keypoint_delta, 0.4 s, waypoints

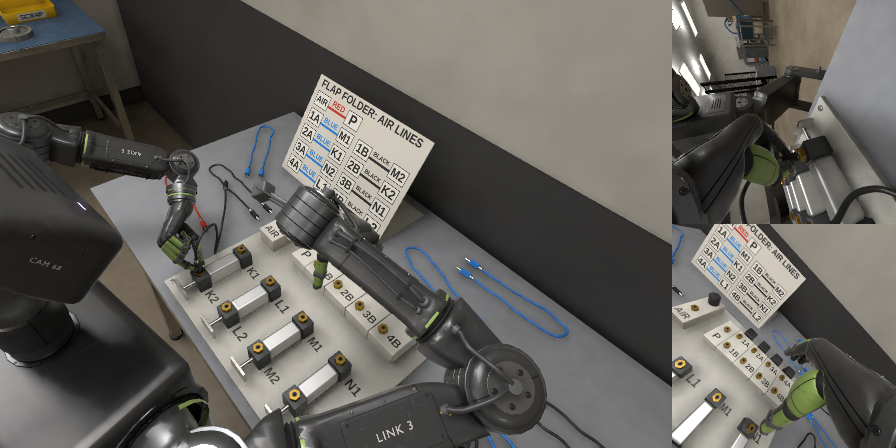R 38 576 476, 0 100 0, 61 0 79, 96, tips 15 -12 123, 21 106 124, 4 106 125, -13 107 122, -28 104 102. L -269 752 601, 61 62 -49, 64 -2 77, 0, tips 16 -36 123, 16 -55 125, 7 -46 62, -10 -43 56, -22 -42 51. Base. Camera 826, 4 71 70, 100 -6 0

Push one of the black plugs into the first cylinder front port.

R500500500 L500497500500500500500500500t508470486i506527486m500500500r500501500l501500500 B500500500
